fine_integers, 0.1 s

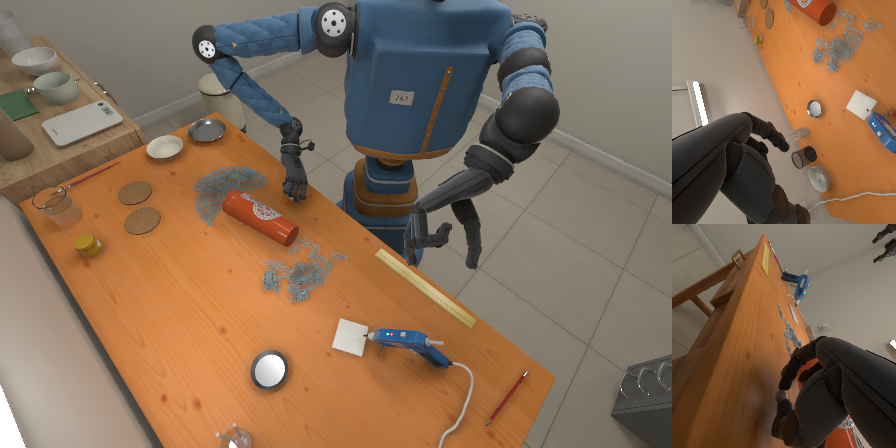R 297 -374 12, 42 -31 -85, 85 45 26, 2, tips 17 33 107, 25 59 108, 6 45 64, -14 42 56. L 723 -97 381, 74 5 -67, 19 94 29, 46, tips 17 -4 123, 27 -88 125, 6 -44 74, -13 -40 66. Camera 958 -276 789, -59 5 -81, 1 100 5
29687,-37420,1232,14047,21733,-492,209,1692,3322,10736,2503,5877,10835,560,4484,6369,-1352,4238,5645,72288,-9681,38142,3704,22877,2391,4603,1684,-356,12312,2736,-8840,12481,560,-4378,7449,-1310,-4014,6646

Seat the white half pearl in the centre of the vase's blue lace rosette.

29652,-37684,1322,13817,21381,-531,0,1819,3996,10444,2501,5276,10508,560,4490,6366,-1341,4242,5636,72297,-9664,38149,3702,22872,2392,4618,1677,-331,12324,2753,-8819,12483,560,-4382,7431,-1315,-4012,6618
